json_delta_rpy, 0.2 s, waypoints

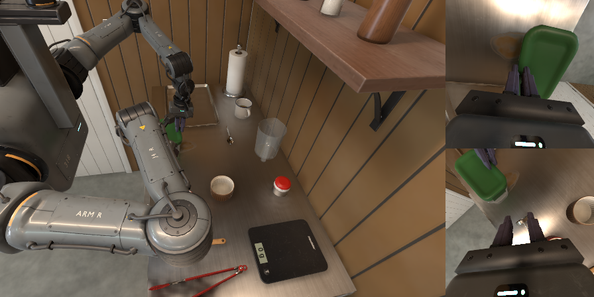R 340 49 146, 28 47 -84, 86 -51 1, 33. L 382 247 83, -13 -5 -99, -99 -4 14, 11. Base. Camera 371 -512 735, 19 67 -72, 98 -20 7

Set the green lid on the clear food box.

{"right": {"position": {"x": -0.3, "y": 0.0, "z": 0.1}}, "left": {"position": {"x": -5.3, "y": 0.2, "z": 0.0}, "rotation": {"roll": -0.2, "pitch": -1.4, "yaw": 0.0}, "grip": 0.00}, "base": {"forward": 0.1, "left": -0.1, "turn_left": 0.0}}
